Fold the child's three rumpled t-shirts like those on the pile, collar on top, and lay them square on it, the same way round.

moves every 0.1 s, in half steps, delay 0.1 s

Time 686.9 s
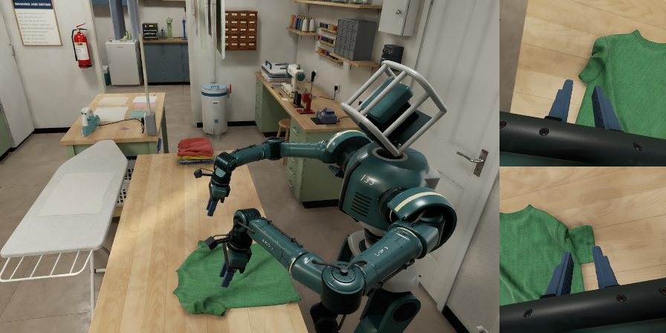C527 R467690519470595496482499598029e530648580 L486689433470595495481500598028e551637380

R500552500e502550500 L500552500e500550500
R500558500e502552500 L500560500e500552500
R500550500e502546500 L498552500e500548500
R500542500e500542500 L500540500e500542500
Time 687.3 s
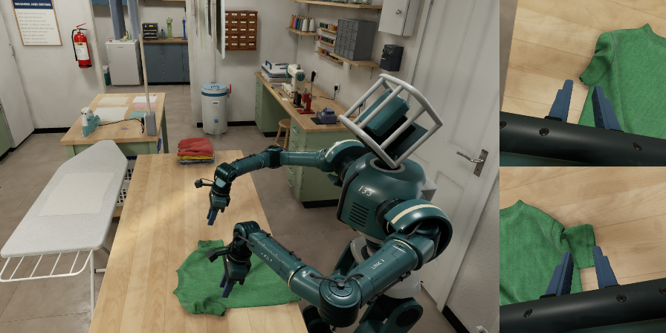C527 R467701519470595496483499598029e530657580 L485701433470595495481500598028e552647380

R500538500e500540500 L500536500e500540500
R500530500e498536500 L500530500e500534500
R500514500
L500502500
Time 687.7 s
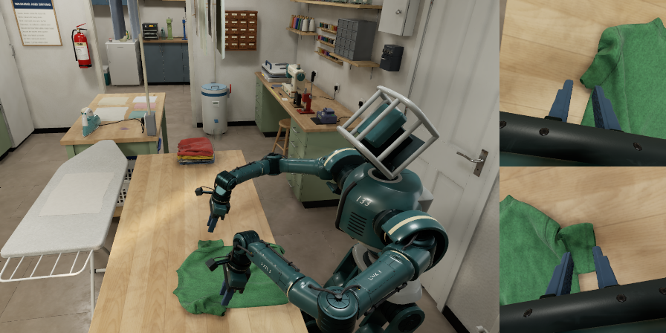C527 R467708519470595496483499598029e530666580 L485708433470595495481500598028e551656380

hold
hold
hold
hold
